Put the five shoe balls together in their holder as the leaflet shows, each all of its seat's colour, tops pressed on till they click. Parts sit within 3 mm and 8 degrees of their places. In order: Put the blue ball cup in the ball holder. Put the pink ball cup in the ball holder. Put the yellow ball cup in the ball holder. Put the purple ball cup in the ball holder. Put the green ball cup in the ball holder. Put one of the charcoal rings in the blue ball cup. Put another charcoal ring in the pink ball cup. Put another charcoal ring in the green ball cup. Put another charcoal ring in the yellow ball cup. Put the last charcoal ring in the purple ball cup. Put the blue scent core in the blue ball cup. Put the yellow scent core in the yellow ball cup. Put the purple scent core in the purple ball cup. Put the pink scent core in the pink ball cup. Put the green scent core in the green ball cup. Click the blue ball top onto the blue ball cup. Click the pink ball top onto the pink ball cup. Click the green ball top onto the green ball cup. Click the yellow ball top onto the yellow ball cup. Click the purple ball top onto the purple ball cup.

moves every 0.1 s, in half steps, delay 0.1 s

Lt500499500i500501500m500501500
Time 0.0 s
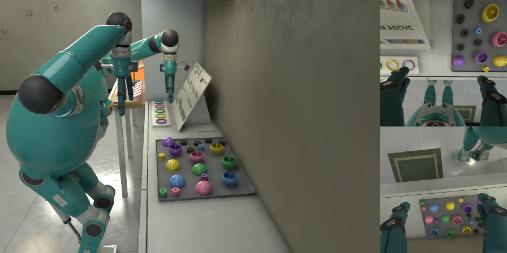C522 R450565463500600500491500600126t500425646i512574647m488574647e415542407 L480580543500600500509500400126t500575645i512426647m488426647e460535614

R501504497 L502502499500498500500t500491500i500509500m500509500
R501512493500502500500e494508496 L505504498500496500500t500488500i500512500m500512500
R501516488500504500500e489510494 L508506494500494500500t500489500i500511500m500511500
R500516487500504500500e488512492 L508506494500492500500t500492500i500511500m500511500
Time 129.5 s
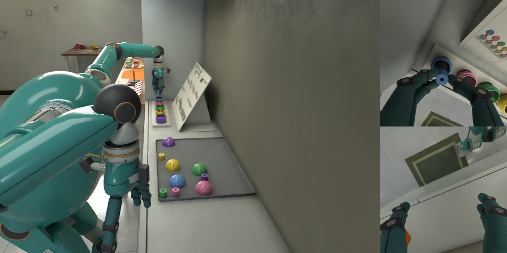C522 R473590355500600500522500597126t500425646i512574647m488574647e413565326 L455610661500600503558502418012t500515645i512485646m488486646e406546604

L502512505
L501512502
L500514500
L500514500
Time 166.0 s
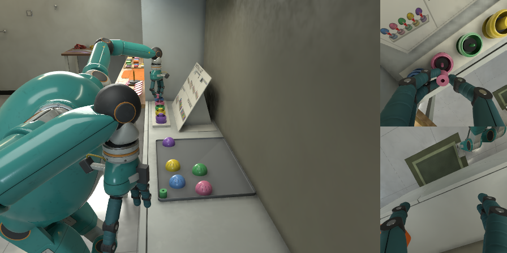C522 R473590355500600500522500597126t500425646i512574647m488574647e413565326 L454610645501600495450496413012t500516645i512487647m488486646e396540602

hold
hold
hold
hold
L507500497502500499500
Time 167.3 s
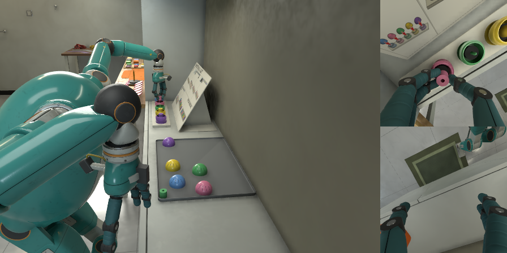C522 R473590355500600500522500597126t500425646i512574647m488574647e413565326 L457613642502600498450499413012t500516645i512487647m488486646e396540602

L500512500
L500512500
L500510500
hold
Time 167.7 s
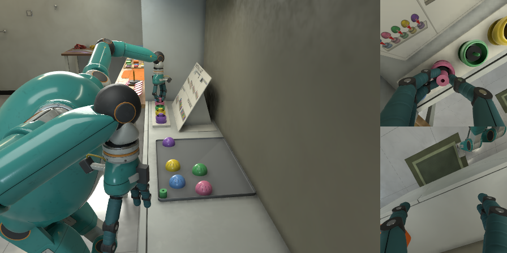C522 R473590355500600500522500597126t500425646i512574647m488574647e413565326 L457616642502600498450499413012t500516645i512487647m488486646e397540602

hold
hold
Lt500496499i500504499m500503499
Lt500501500i500501500m500501500
L500498500t500502500i500498500m500498500
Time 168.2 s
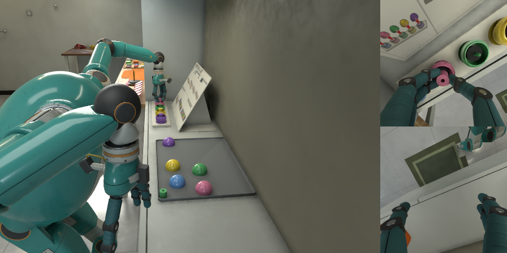C522 R473590355500600500522500597126t500425646i512574647m488574647e413565326 L457616642502600498450499413013t500517645i512486647m488486646e397540602

L500494500t500503500i500497500m500497500
L500486500t500503500i500496500m500495500
L499476498t500507500i500491500m500492500
L502464481t500505500
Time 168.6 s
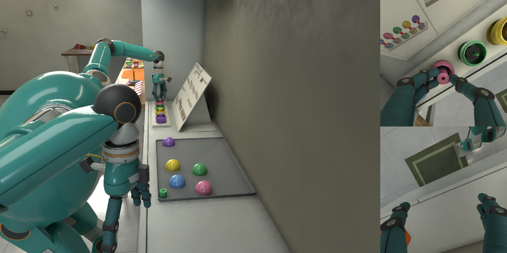C522 R473590355500600500522500597126t500425646i512574647m488574647e413565326 L457613642502600498450499413022t500521645i512482647m488481646e396540602

L506456460500504500500
L508468430500508500500
L511486405501510502500e469488490
L511494394501512502500e474492492
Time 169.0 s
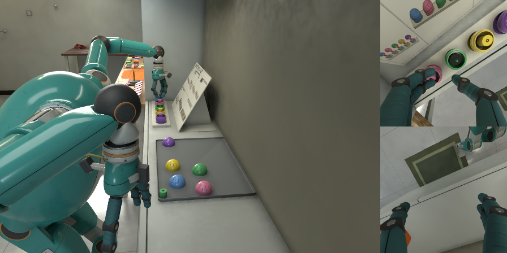C522 R473590355500600500522500597126t500425646i512574647m488574647e413565326 L459606627501600499446500416030t500524645i512476647m488477647e390537600

L512496396500512500500e481492493
L512498396498510501500e487496495
L512502396498510501500
L512502398498512501500
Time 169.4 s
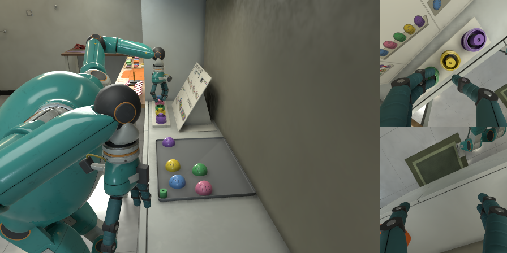C522 R473590355500600500522500597126t500425646i512574647m488574647e413565326 L462606604501600499439500421031t500524645i512476647m488477647e388535598

L514500401497512499500
L511502400497510499500
L509502399500510500500
L510498401500512500500
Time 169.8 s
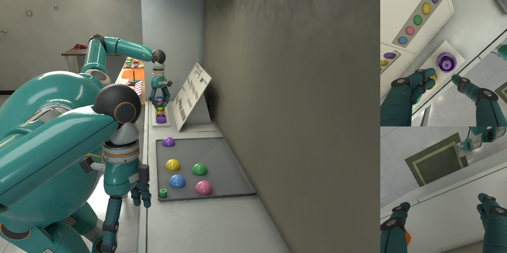C522 R473590355500600500522500597126t500425646i512574647m488574647e413565326 L464606582501600499432500426031t500524645i512476647m488477647e392536600

L511496400498512501500
L511500398498510501500
L512502396498510501500
L512502391498512501500
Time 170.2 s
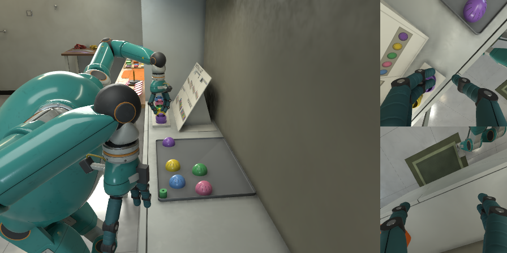C522 R473590355500600500522500597126t500425646i512574647m488574647e413565326 L467606559501600499426500432031t500524645i512476647m488477647e406542603

L511500389500512500500e613538501
L510498392500512500500e620534489
L509496395498510501500e624532474
L508498397498510501500e623528461
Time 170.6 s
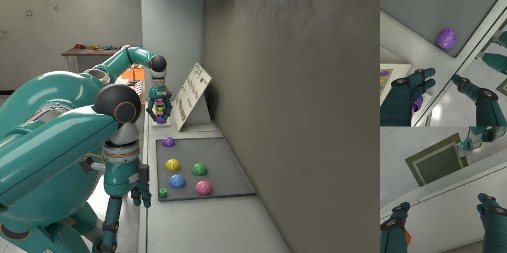C522 R473590355500600500522500597126t500425646i512574647m488574647e413565326 L469605535500600499421500439031t500524645i512476647m488477647e432550601

L510498397500512500500e624518445
L513500395500512500500
L514500392500510500500
L511500394498510501500
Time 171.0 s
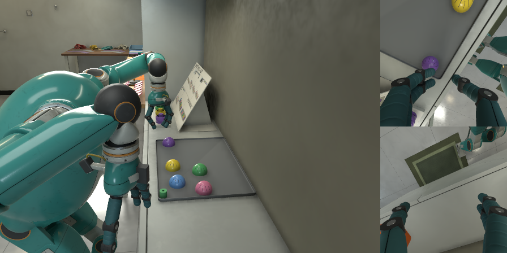C522 R473590355500600500522500597126t500425646i512574647m488574647e413565326 L471605511500600500416500446031t500524645i512476647m488477647e460554585

L510498397498512501500
L509498395500512500500e577500399
L508500393500512500500e565494393
L510502392499512498500e554498396
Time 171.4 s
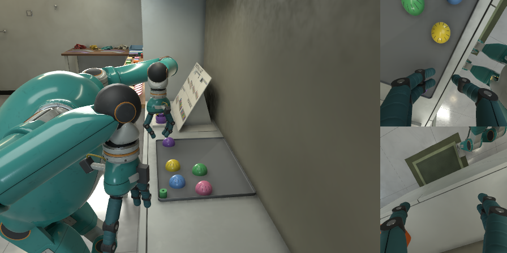C522 R473590355500600500522500597126t500425646i512574647m488574647e413565326 L473605488500600500411500454031t500524645i512476647m488477647e478554562

L512504396497510499500e541500398
L513506395498510501500
L513506395500512500500
L511504394499512498500
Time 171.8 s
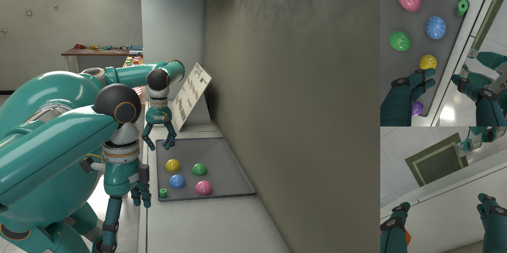C522 R473590355500600500522500597126t500425646i512574647m488574647e413565326 L476606464499600501408499462031t500524645i512476647m488477647e485554538

L509502395499512498500
L510502397497510499500
L512508402497510499500
L511528414499510498500
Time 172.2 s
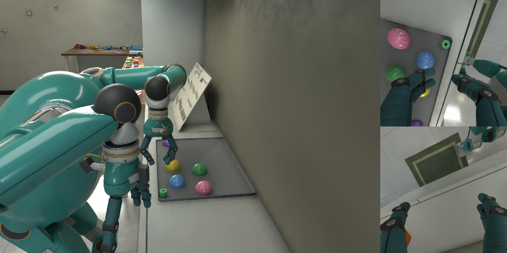C522 R473590355500600500522500597126t500425646i512574647m488574647e413565326 L479607441500600500405500470031t500524645i512476647m488477647e486555515

L508546430500508500500
L505546458
L503538483497502499500
L503522497
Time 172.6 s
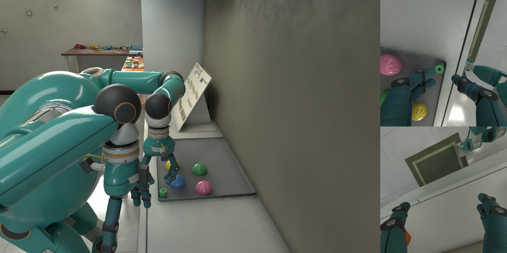C522 R473590355500600500522500597126t500425646i512574647m488574647e413565326 L480616431500600501404500473031t500524645i512476647m488477647e484560505

hold
hold
hold
hold
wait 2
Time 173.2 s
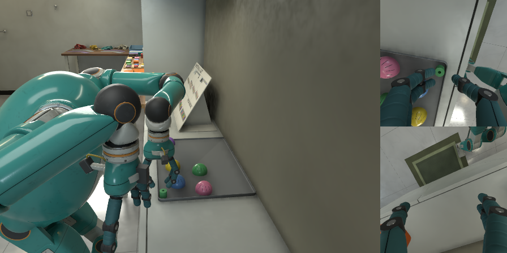C522 R473590355500600500522500597126t500425646i512574647m488574647e413565326 L480617431500600500404500474031t500524645i512476647m488477647e484560505

L507518501
L512536501
L508536498
L502526499
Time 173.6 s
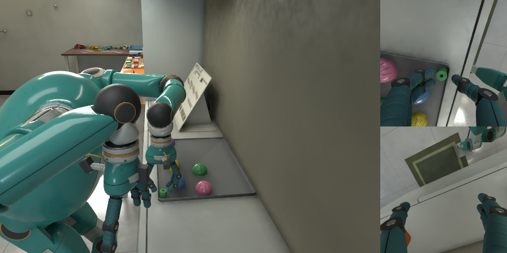C522 R473590355500600500522500597126t500425646i512574647m488574647e413565326 L482623431500600500404500473031t500524645i512476647m488477647e485563505

L499514498
hold
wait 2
L501500502t500495500i500506499m500505500
hold
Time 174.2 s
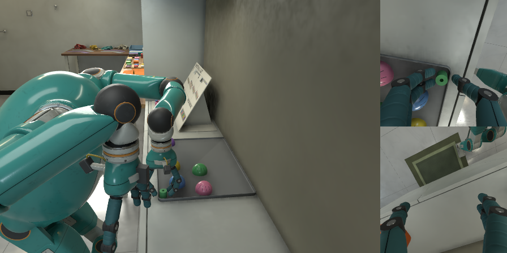C522 R473590355500600500522500597126t500425646i512574647m488574647e413565326 L481625431500600500404500474031t500524645i512476647m488477647e485564505

L501502502i500506500
Lt500495500i500505500m500505500
L500502500t500495500i500505500m500505500
L500502500t500495500i500505500m500505500
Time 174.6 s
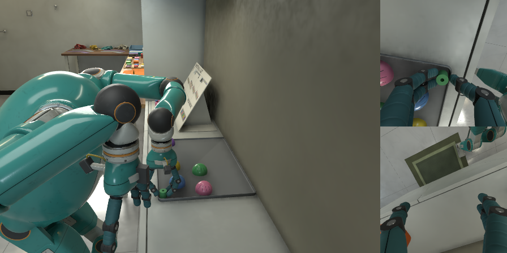C522 R473590355500600500522500597126t500425646i512574647m488574647e413565326 L482625431500600500404500474018t500518645i512483647m488482647e485565506

L500504500t500501500i500505500m500502500
Lt500498499i500501499
L501502502t500494498i500503498m500504498
L499498503t500490496i500505497m500507497
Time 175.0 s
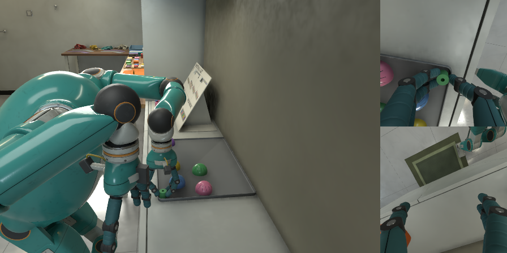C522 R473590355500600500522500597126t500425646i512574647m488574647e413565326 L482625431500600500404500474015t500517645i512486647m488484647e485565506

L499486503t500490496i500506498
L500470500
L502458499i500506498m500507498
L502454499t500492497i500507498
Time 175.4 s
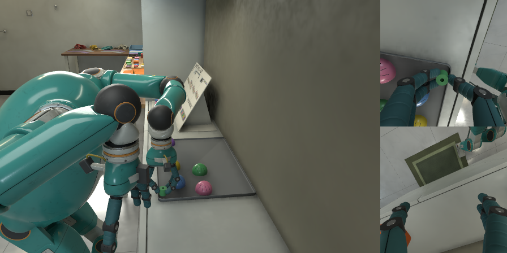C522 R473590355500600500522500597126t500425646i512574647m488574647e413565326 L482621431500600500404500474012t500515645i512486646m488485646e485561506

L500470500
hold
hold
hold
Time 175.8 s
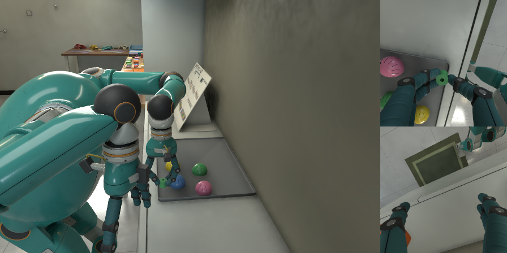C522 R473590355500600500522500597126t500425646i512574647m488574647e413565326 L482616431500600500404500473012t500515645i512486646m488485646e485559506

L500476504
L499452516
L496450548500496500500
L493460580500494500500
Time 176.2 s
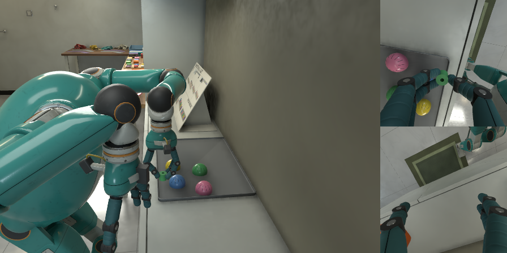C522 R473590355500600500522500597126t500425646i512574647m488574647e413565326 L481608436500600500404500472012t500515645i512486646m488485646e485555511

L495478599500494500500
L495492604500494500500
L494500606503494501500
L494502606503492501500e489500602
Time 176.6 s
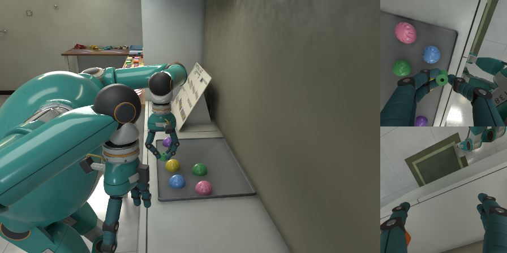C522 R473590355500600500522500597126t500425646i512574647m488574647e413565326 L480605459501600500405501468012t500515645i512486646m488485646e486555533

L493504604503492501500e482500605
L493502604501494502500e473500600
L493500604500494500500
L491498601502492499500
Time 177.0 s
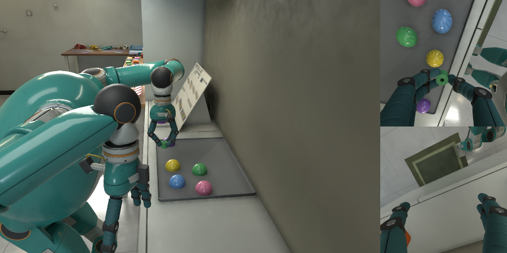C522 R473590355500600500522500597126t500425646i512574647m488574647e413565326 L478605482501600499407501463012t500515645i512486646m488485646e480555557

L486496603503492501500
L483496607503494501500
L485500606502494499500
L484504604500494500500e412496595
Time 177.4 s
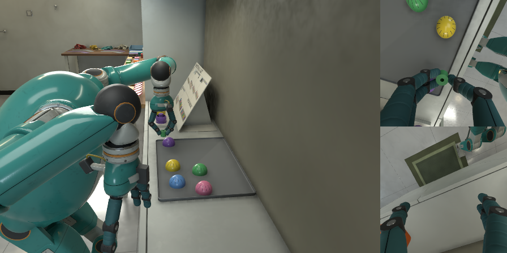C522 R473590355500600500522500597126t500425646i512574647m488574647e413565326 L475605506501600500409501458012t500515645i512486646m488485646e466555579

L483506602501492502500e403490586
L480504600503492501500e396486576
L480502601502494499500e382482569
L482502605500494500500e371472555
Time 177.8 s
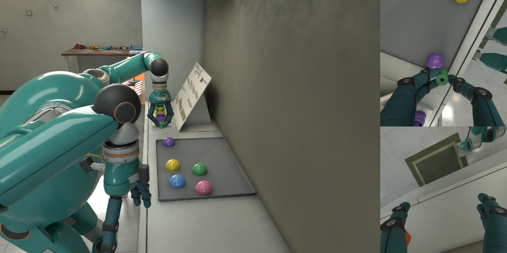C522 R473590355500600500522500597126t500425646i512574647m488574647e413565326 L471606528502600501412502453012t500515645i512486646m488485646e442552597

L481502608500492500500
L479500608502492499500
L482498609502494499500
L484498609500494500500
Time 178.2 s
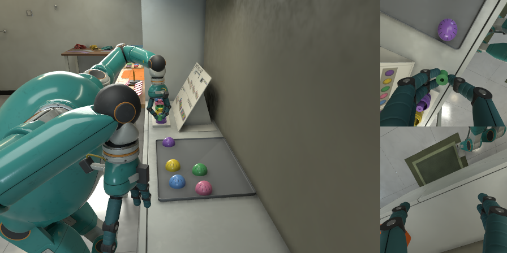C522 R473590355500600500522500597126t500425646i512574647m488574647e413565326 L467606553502600501414502448012t500515645i512486646m488485646e411544603

L483498607500492500500
L483500607502492499500
L481500608502494499500
L480498610502494499500e443480480
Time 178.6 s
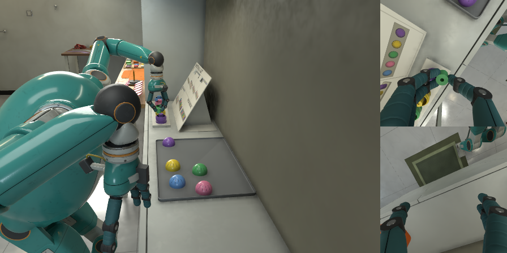C522 R473590355500600500522500597126t500425646i512574647m488574647e413565326 L463606576502600501417502444012t500515645i512486646m488485646e391536599

L483498607502494499500e458490486
L484498604502492499500
L483500602503492501500
L484502600503494501500
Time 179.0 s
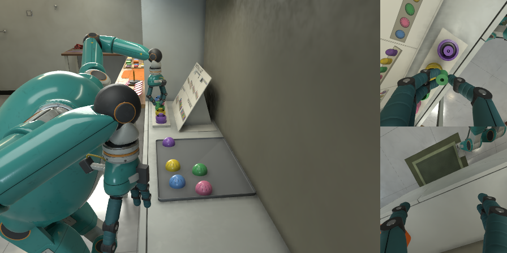C522 R473590355500600500522500597126t500425646i512574647m488574647e413565326 L459605600502600501421502439012t500515645i512486646m488485646e384534596

L483506593502494499500
L483510587502494499500
L485514568502496499500
L491516548502496499500
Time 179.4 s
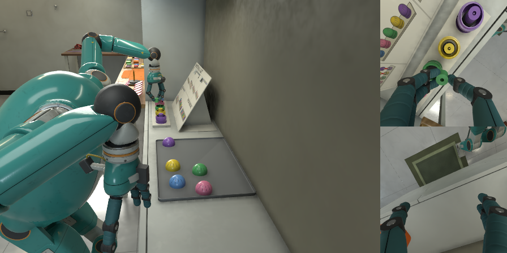C522 R473590355500600500522500597126t500425646i512574647m488574647e413565326 L455608619502600502423503436012t500515645i512486646m488485646e384533596

L497510523
L501502506
hold
hold
hold
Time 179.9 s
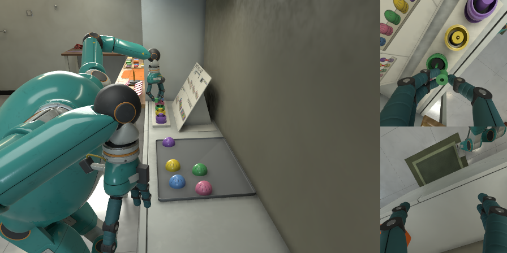C522 R473590355500600500522500597126t500425646i512574647m488574647e413565326 L455609622502600502424503435012t500515645i512486646m488485646e384533597

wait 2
L512502501
L521504502
L522506501t500493498i500507497m500507497
L521506502
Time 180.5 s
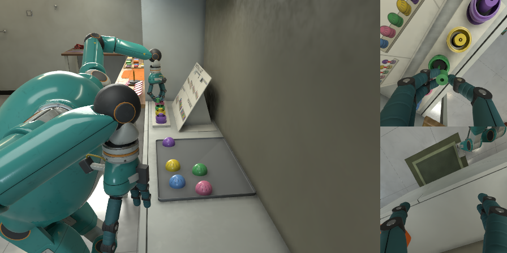C522 R473590355500600500522500597126t500425646i512574647m488574647e413565326 L458609622502600502424503435012t500515645i512486646m488485646e387535598

L514508502
L507510501
L502514499
L500514500
